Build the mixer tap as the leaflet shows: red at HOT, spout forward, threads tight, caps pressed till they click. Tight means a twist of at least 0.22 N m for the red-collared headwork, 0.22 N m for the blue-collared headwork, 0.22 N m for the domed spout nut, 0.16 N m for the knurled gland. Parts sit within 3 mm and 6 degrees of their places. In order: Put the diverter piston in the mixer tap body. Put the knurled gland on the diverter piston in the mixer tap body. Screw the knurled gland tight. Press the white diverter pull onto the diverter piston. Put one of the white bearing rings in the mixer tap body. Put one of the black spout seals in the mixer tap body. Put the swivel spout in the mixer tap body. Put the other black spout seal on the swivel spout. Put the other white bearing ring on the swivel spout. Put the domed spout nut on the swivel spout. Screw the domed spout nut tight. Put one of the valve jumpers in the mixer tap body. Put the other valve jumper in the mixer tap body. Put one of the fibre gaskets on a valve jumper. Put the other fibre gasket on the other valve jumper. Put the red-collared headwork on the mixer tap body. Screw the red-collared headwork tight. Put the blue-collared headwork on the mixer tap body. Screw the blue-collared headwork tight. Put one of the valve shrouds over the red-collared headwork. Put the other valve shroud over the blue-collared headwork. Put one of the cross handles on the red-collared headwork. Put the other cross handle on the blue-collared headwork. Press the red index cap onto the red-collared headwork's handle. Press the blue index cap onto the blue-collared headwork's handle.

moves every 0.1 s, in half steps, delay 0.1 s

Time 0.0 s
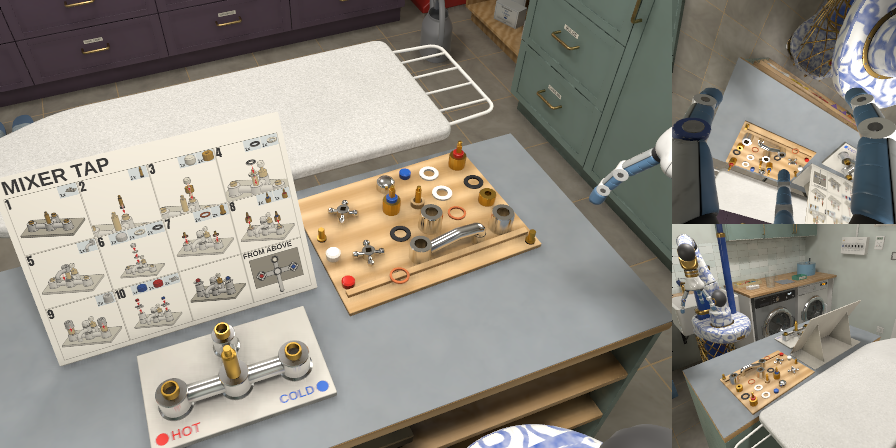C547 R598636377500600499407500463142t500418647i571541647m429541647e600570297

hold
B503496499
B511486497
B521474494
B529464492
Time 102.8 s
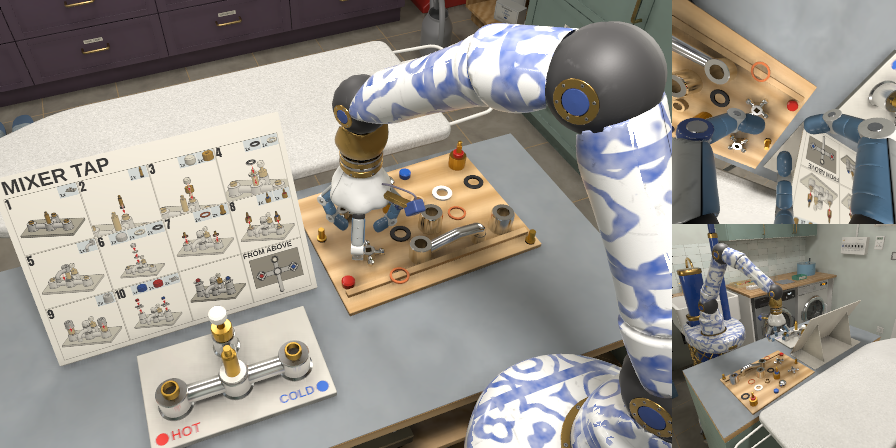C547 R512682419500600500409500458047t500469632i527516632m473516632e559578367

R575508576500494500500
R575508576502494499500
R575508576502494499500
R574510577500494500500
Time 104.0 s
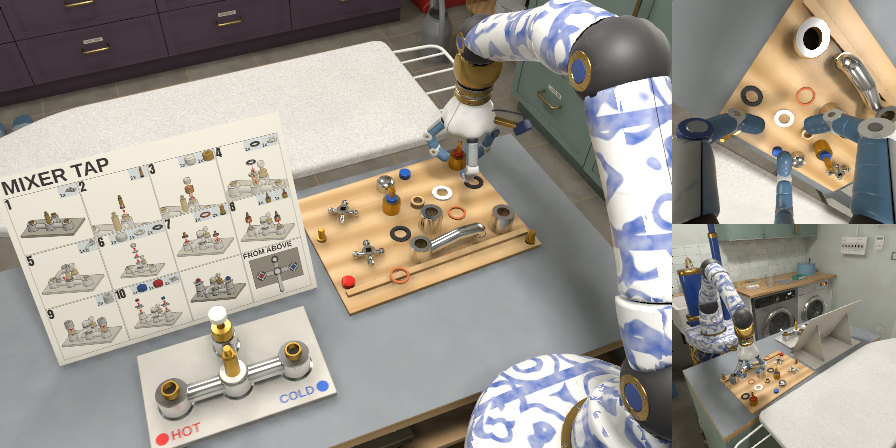C547 R559689466500600499416500446047t500469632i527516632m473516632e574592393

R542522544
R527520527
R512514513
hold
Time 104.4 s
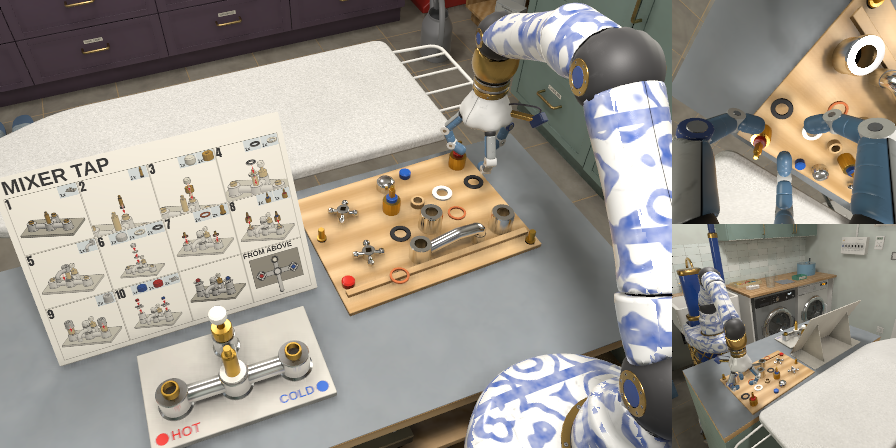C547 R567693474501600499417500444047t500469632i527516632m473516632e578599400

R500500500
hold
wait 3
R500514500
R500528500
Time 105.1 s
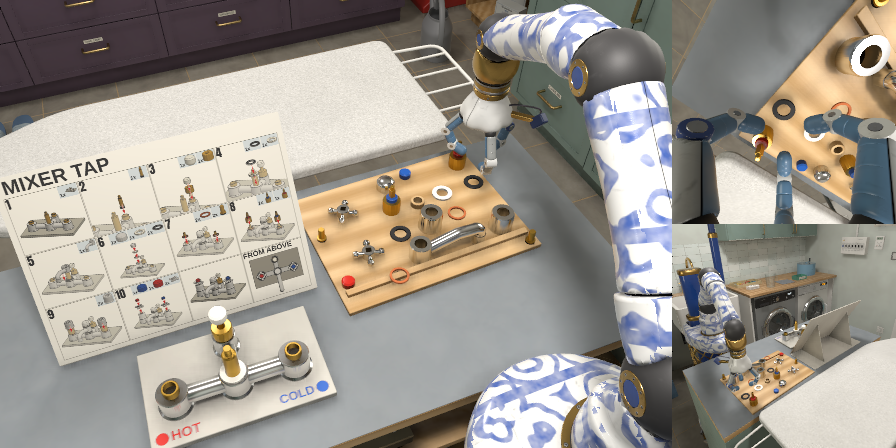C547 R567694475501600500417501444047t500469632i527516632m473516632e578600401

R500544500
R500548500
R500548500500498500500
R500544500
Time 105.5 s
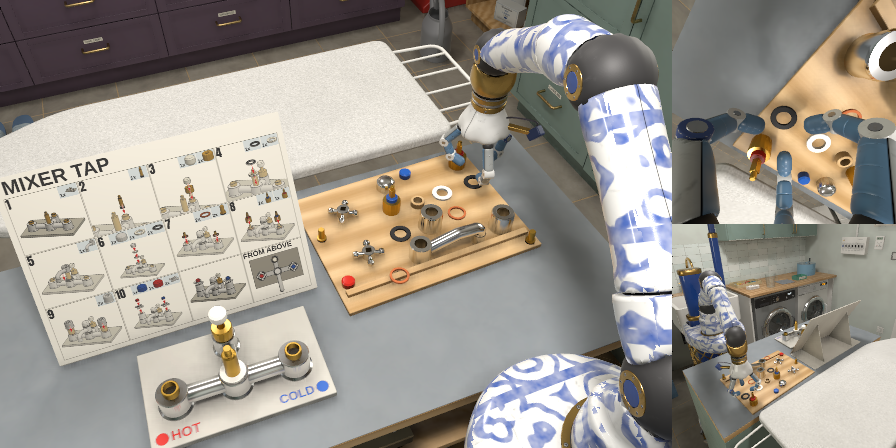C547 R567702475501600500417501444047t500469632i527516632m473516632e578603403

R500534500
R500522500
R500512500
hold
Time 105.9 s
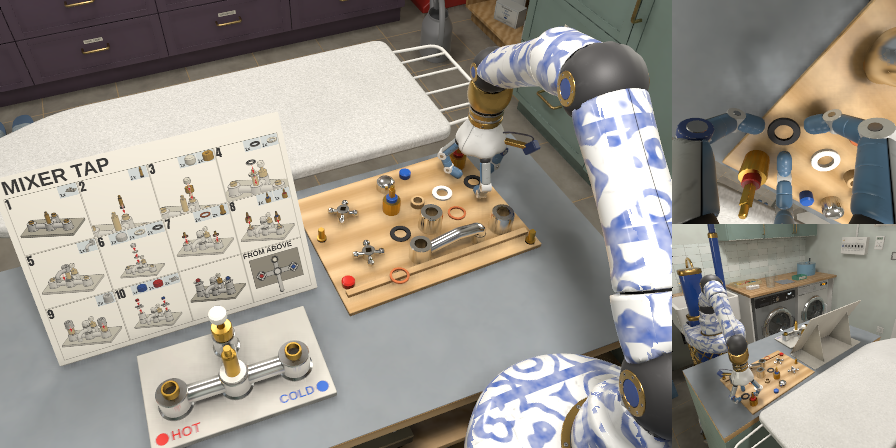C547 R567709475501600500418501443047t500469632i527516632m473516632e578606405

hold
Rm499500501
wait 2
Rt500504500i496497500m504497500
hold
Rm504497500
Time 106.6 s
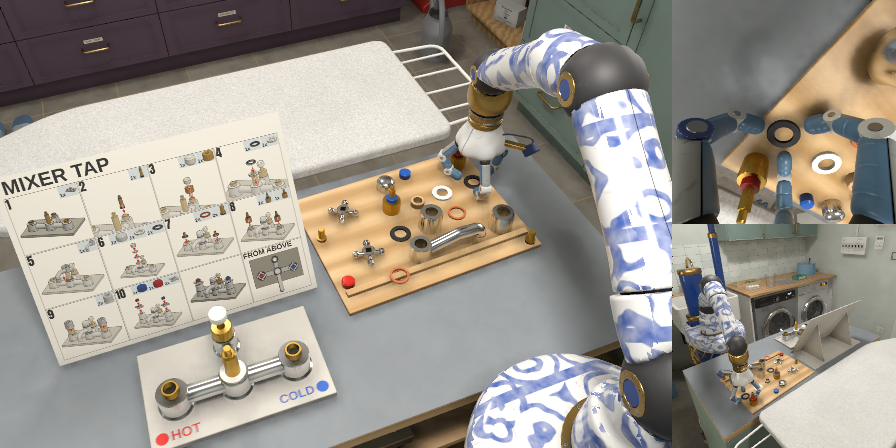C547 R567710475501600500418501443046t500470632i527516632m474516632e578607405

Rt500505500i496498500m504498500
Ri496498500m504498500
Rm504498500
Rt500498500i500500501m500499500
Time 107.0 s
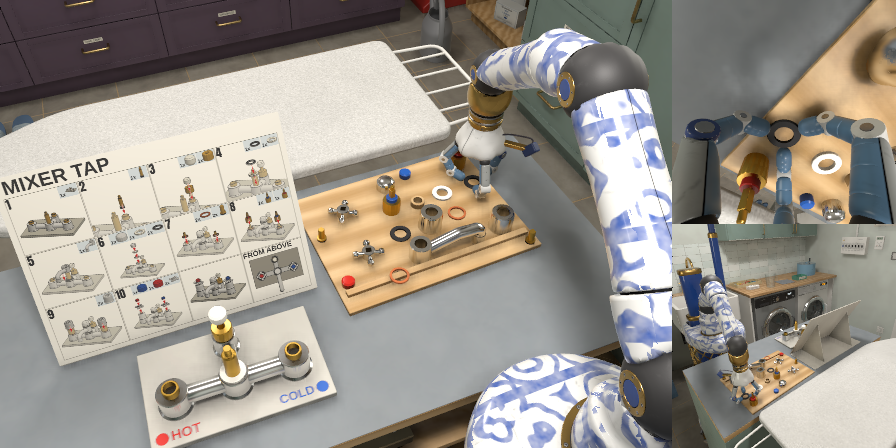C547 R567710475501600500418501443034t500475632i522513632m479513632e578607405

Rt500501499i497498498m503498498
Ri496497497m504497497
Rt500503499i495497498m505497498
hold
Rt500503499i496498499
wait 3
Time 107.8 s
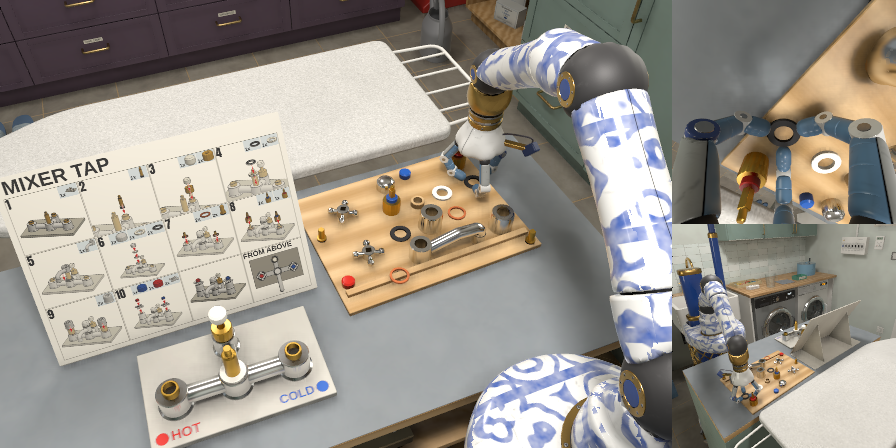C547 R567710475501600500418501443033t500475632i521512632m480511632e578607405

R500500500
R500498500
R500496500
R500490500
R500484500t500504498i495497497m505497497
R502480499i494497497m506497497
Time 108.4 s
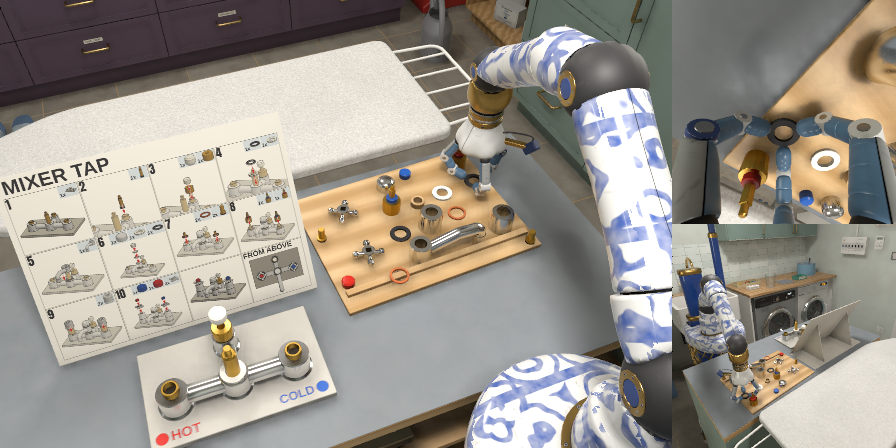C547 R567708475501600500418501443032t500475632i521512632m480511632e578606405

R500478500t500505497m507497496
R500478500i493496496m507496496
R500482500t500506497i492496496m508495495
R500490500i491495495m509495495
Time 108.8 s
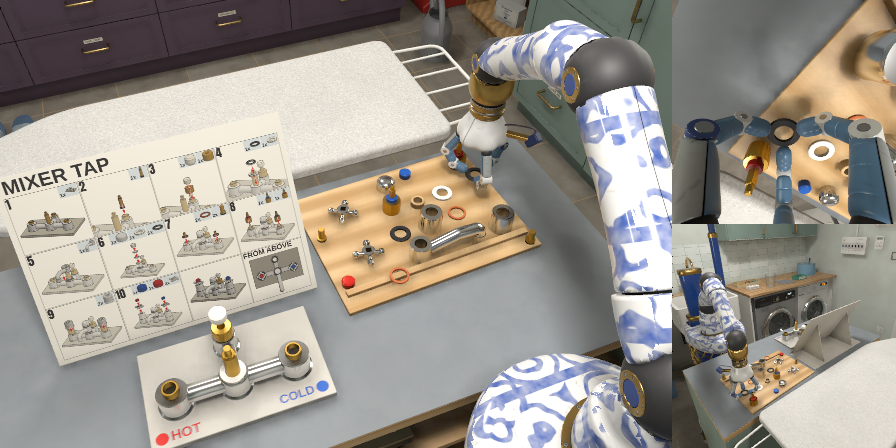C547 R567704475501600500418501443032t500475632i521512632m480511632e578604404

R500496500t500507497m509495495
hold
hold
R490486490
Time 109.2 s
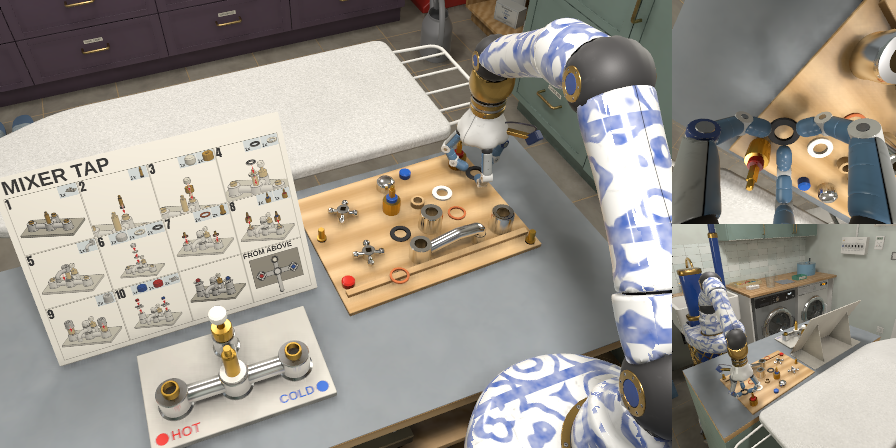C547 R567703475501600500418501443031t500476632i521512632m481511632e578603404

R477474475
R456468453
R440470438e468454456
R431474429498500501500e465454452
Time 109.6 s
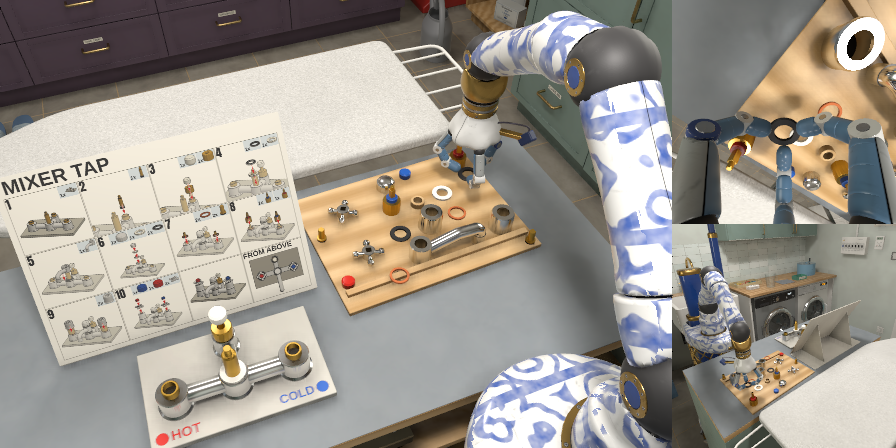C547 R560698468501600500417501443031t500476632i521512632m481511632e576598399

R425474424e468458449
R422476421
R421478419
R422480421
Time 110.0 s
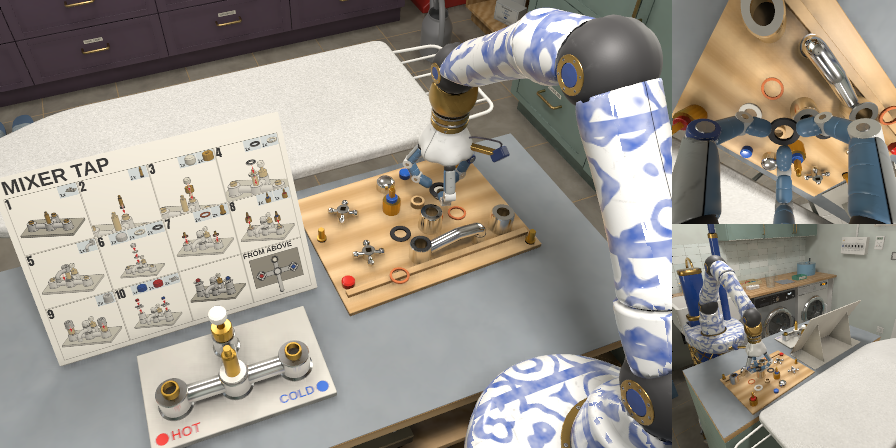C547 R544693452500600500417500444031t500476632i521512632m481511632e569589389

R425480421
R424480419
R421482419
R422484421
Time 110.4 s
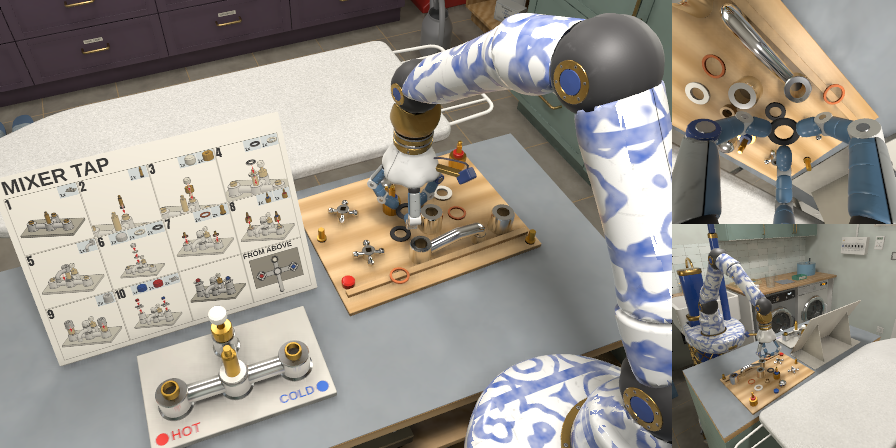C547 R528689436500600500417501444031t500476632i520512632m481511632e564583378

R421482419
R422482421
R422484421
R422484421
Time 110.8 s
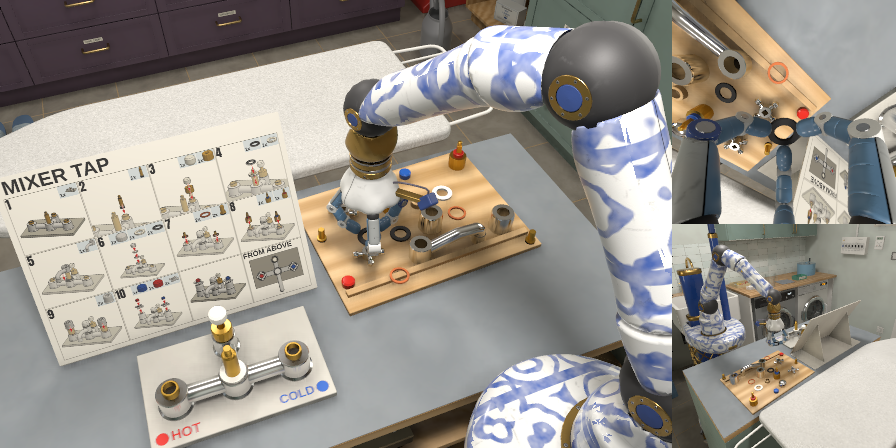C547 R512686419501600500417501444031t500476632i520512632m481511632e559580370

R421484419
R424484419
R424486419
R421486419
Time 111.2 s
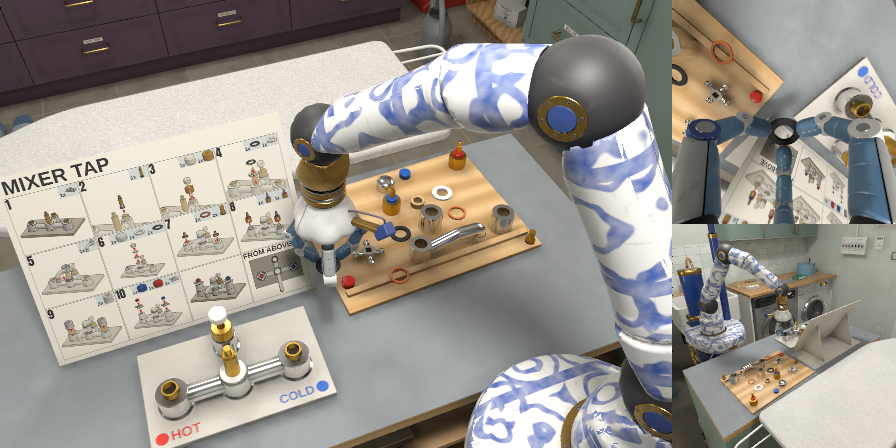C547 R495682402501600500417501444031t500476632i520512632m481511632e554579364

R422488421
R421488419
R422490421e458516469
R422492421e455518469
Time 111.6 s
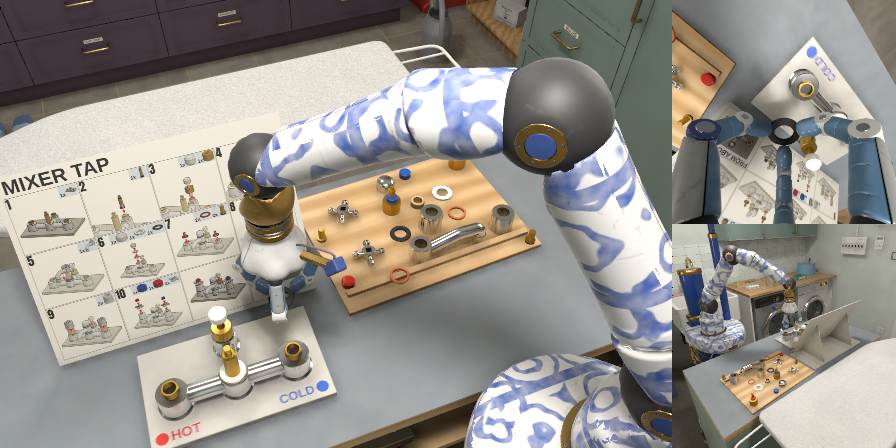C547 R478680386501600500417501444031t500476632i520512632m481511632e547581358

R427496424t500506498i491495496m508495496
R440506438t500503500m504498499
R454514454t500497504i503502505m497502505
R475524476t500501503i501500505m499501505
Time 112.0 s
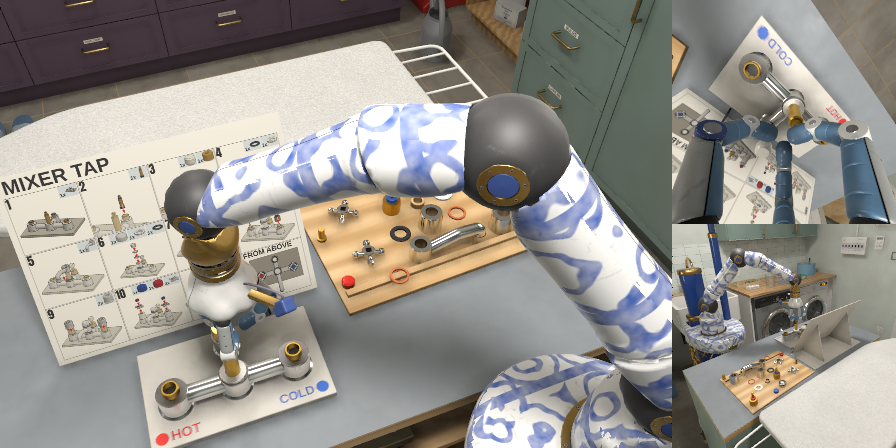C547 R464680371501600500417501444011t500484629i511506628m490506628e537586353

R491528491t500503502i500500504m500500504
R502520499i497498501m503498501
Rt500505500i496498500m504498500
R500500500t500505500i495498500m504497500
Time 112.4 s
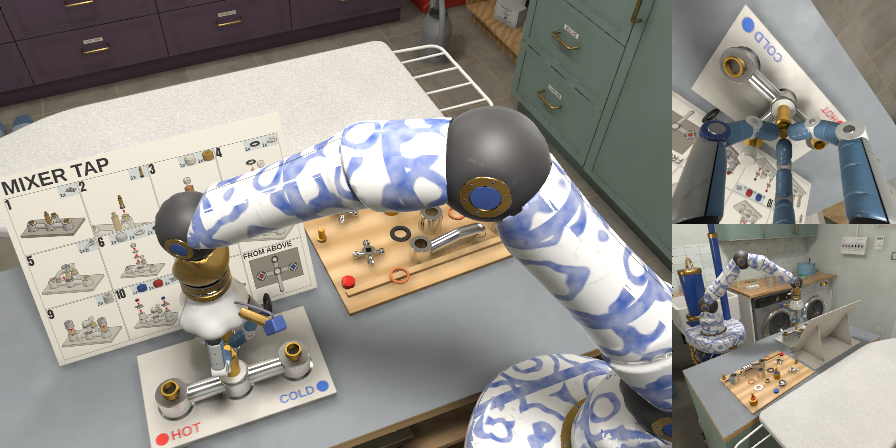C547 R462685369501600500417501444010t500486632i511506633m490506633e534588352

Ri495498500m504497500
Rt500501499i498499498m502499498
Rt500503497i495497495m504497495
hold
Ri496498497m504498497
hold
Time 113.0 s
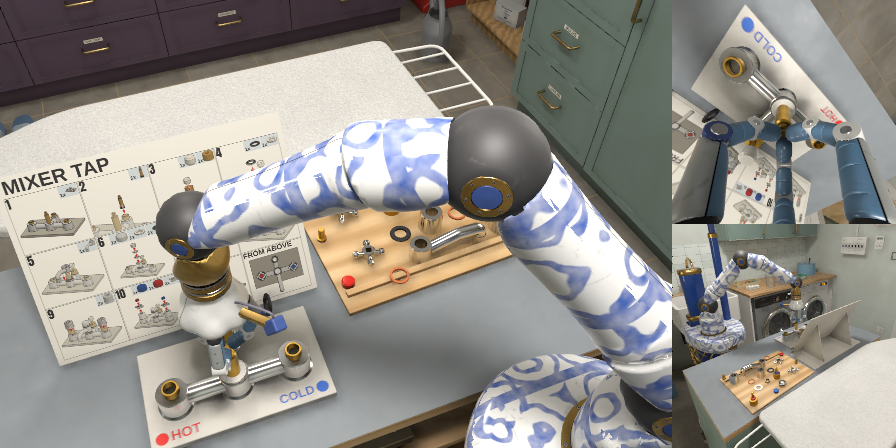C547 R462684369500600500417500444006t500488632i509505632m492505632e534588352

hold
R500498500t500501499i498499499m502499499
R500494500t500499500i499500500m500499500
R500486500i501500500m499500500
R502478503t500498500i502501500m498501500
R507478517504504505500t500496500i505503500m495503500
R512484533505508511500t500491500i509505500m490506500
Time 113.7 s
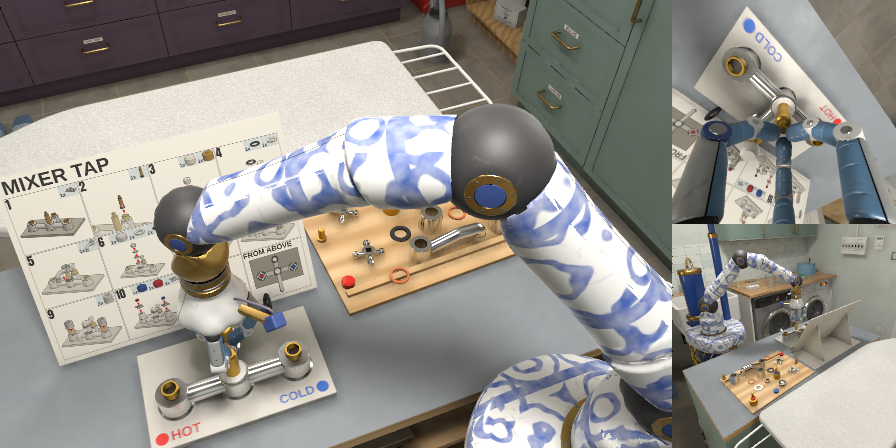C547 R462682369500600500417500444008t500487632i510506632m491505632e535587352

R520492552507512517500
R527500567511514522500
R530512575515516524500
R529522573515518524500
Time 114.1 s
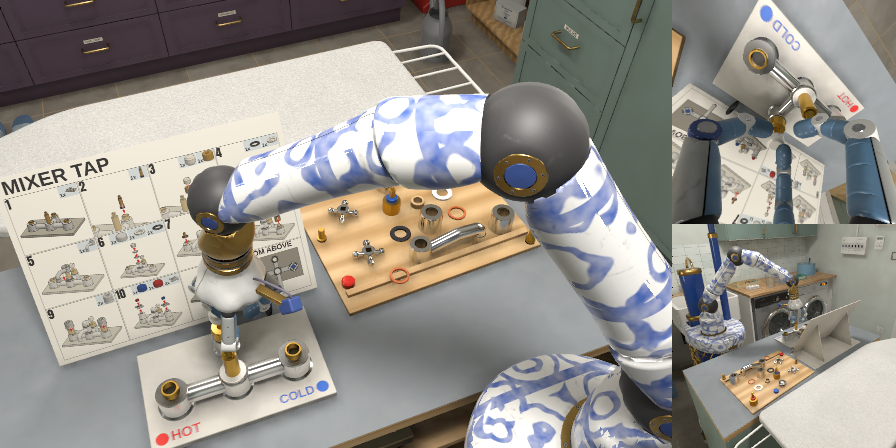C547 R466680380489599506414494450027t500478632i518510632m482510632e542582353

R526534570514516522500
R525544566513514521500
R523552555513514518500
R517554544512512516500
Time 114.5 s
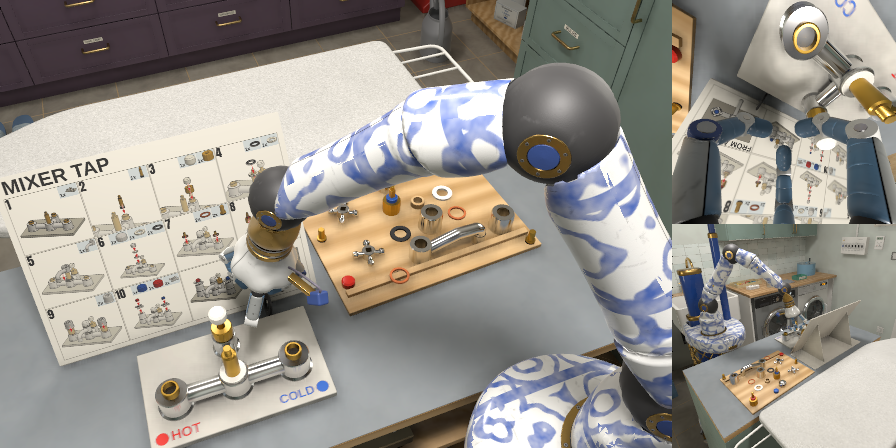C547 R471687395475595518410484459028t500478632i519511632m481511632e546580355

R511546529510508510500
R507536517506504505500
R504520505
hold
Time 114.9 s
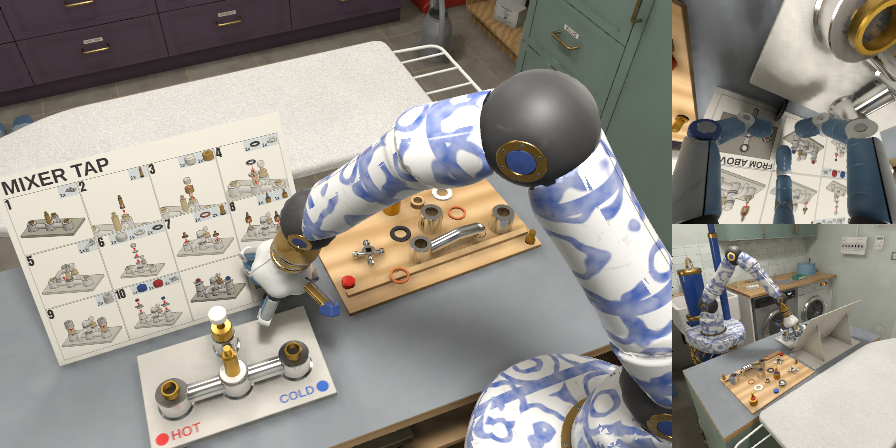C547 R473697402469592526409479463028t500478632i519511632m481511632e543582356

hold
hold
hold
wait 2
R498506501500502500500
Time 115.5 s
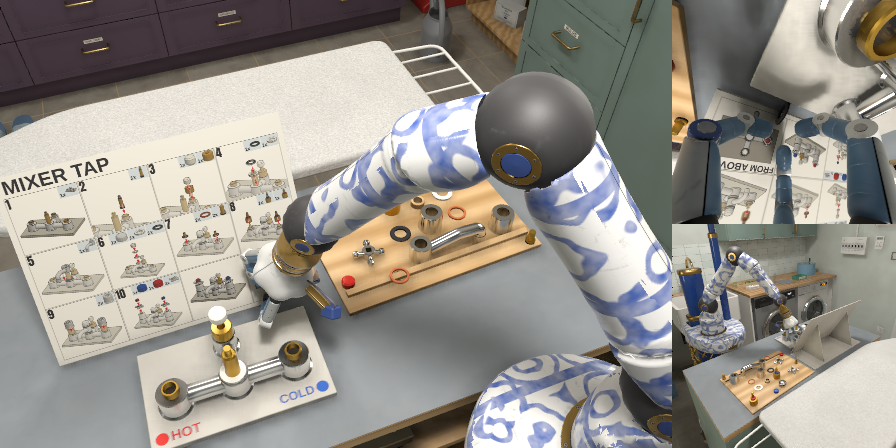C547 R474698402469591526409479463028t500478632i519511632m481511632e542583356

R496514501500504500500
R492522503502504499500
R492526506502504499500
R490528507
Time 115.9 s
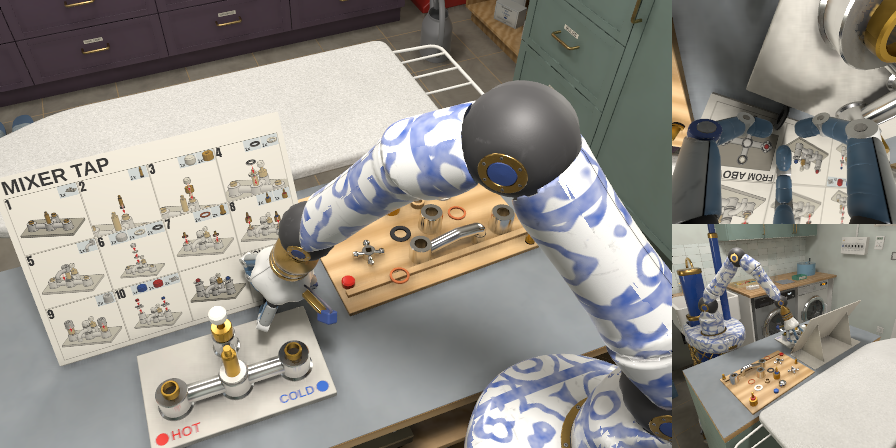C547 R473701402470591527408480465028t500478632i519511632m481511632e540584356

R490524507500502500500
R495520506
R496514505
hold
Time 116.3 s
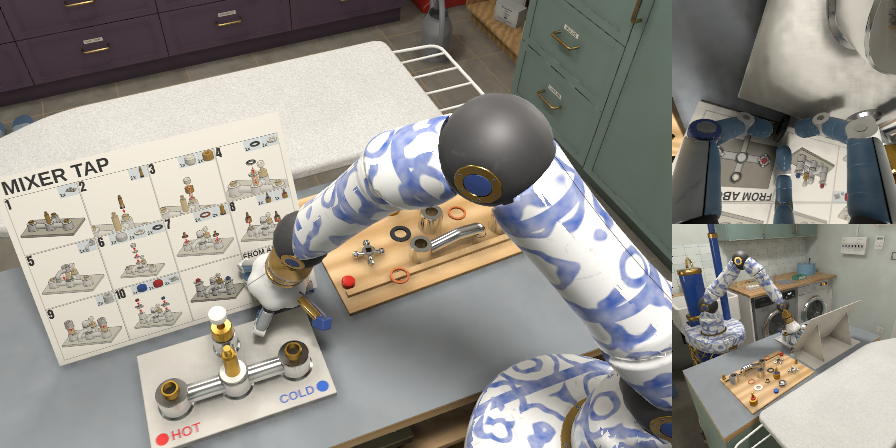C547 R471706404471592528408480467028t500478632i519511632m481511632e536588357

hold
hold
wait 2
Rt500506500i496498500m504498500
hold
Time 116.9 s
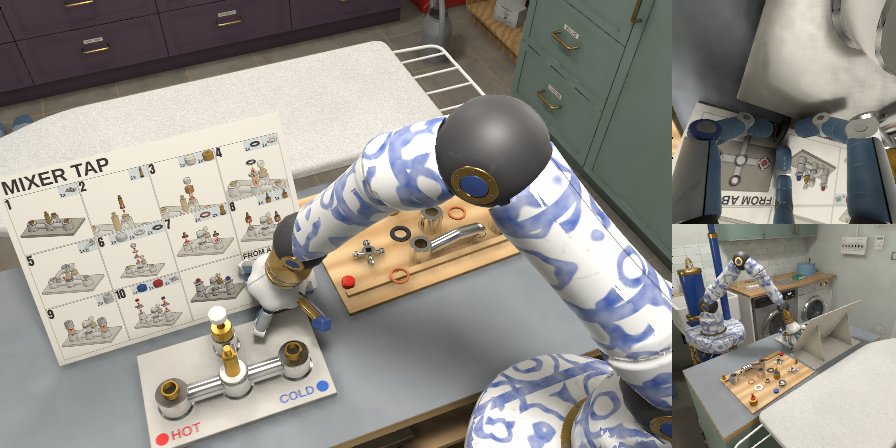C547 R471706404470591528408480466028t500478632i519511632m481511632e535589357

Ri496498500
Rt500503500i496498500m504498500
Rt500503500i496498500m504498500
Rt500503500i496498500
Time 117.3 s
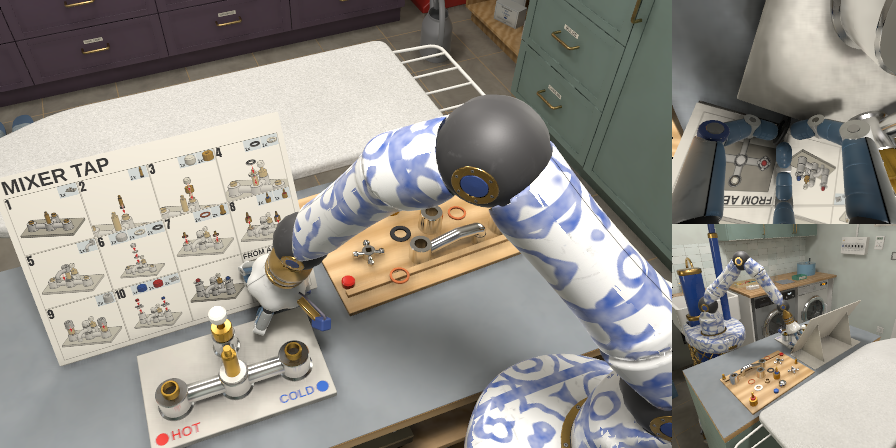C547 R471706404470591528408480466017t500484632i514508633m486508632e535589357

Rt500504500i496497500m504498500
Rt500504500i496497500m504498500
Rt500504500i496497500m504498500
Rt500499500i499500500m504497500
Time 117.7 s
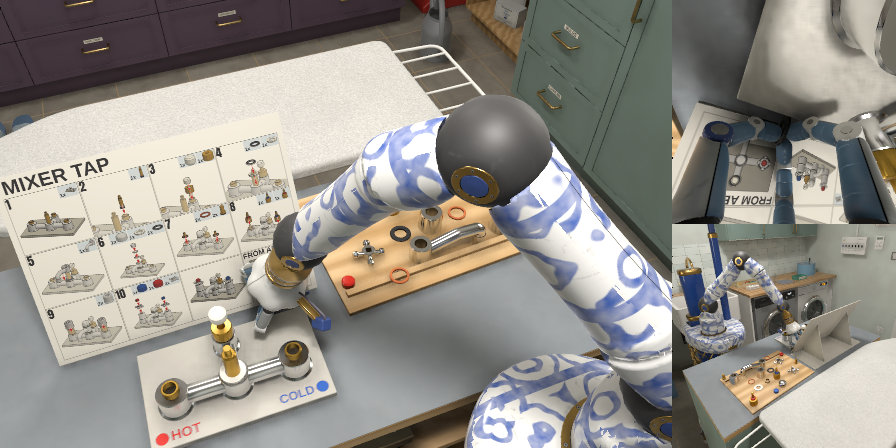C547 R471706404470591528408480466008t500488633i510505633m490506633e535589357

Ri500500499m504497500
Rm504497500
Rt500501499i499499499m501499499
Rt500503498i496498498m502498497
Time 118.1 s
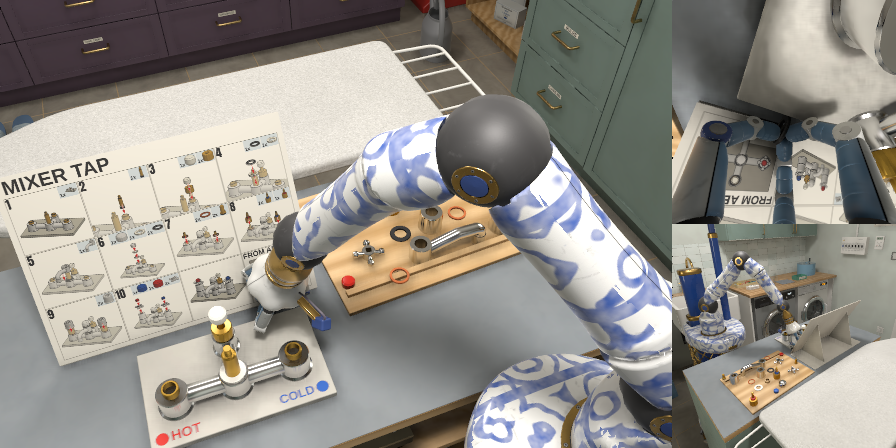C547 R471706404470591528408480466006t500487633i509505632m493504633e535589357

R502498499t500505497i494496496m505497495
R502496499t500506497i493496495m506496494
R503492498m506496495
R503488498
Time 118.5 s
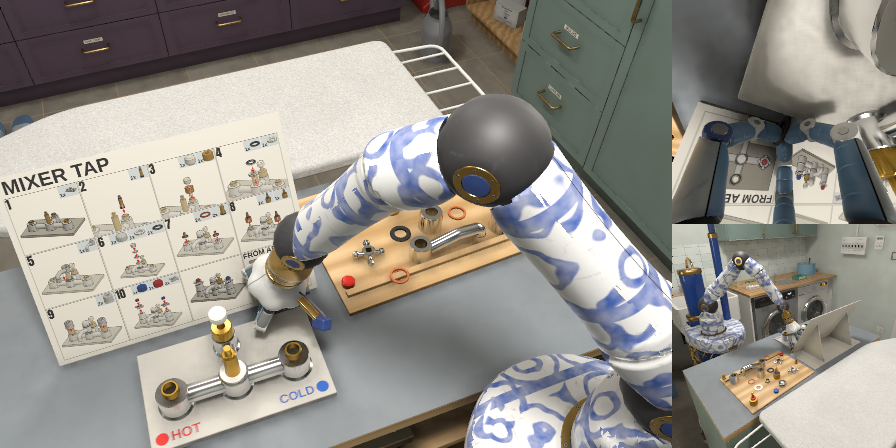C547 R471706404470591528408480466002t500488632i507504631m494504631e535588357

R505482494i495496497
R507478492
R510476493m505496496
R510474493
